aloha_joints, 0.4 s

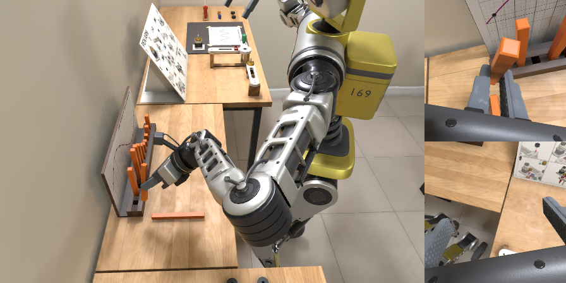R joints 39 62 13 130 -77 111 -173, 335 -279 377, 41 40 -82, 71 -70 1, 110. L joints 80 81 -113 135 13 -66 72, 411 345 129, 70 23 -67, 1 -95 -32, 13. Torso joints 447. Base. Camera 101 781 769, 21 -69 -69, -96 -29 0
[1.399, 1.419, -1.969, 2.353, 0.222, -1.160, 1.261, 0.12, 0.681, 1.080, 0.224, 2.260, -1.341, 1.936, -3.012, 1.00, 0.447, 0.000, 0.000, 0.000]

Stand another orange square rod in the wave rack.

[1.380, 1.377, -1.916, 2.313, 0.296, -1.168, 1.513, 0.00, 0.680, 1.079, 0.225, 2.261, -1.342, 1.936, -3.013, 1.00, 0.447, 0.000, 0.000, 0.000]
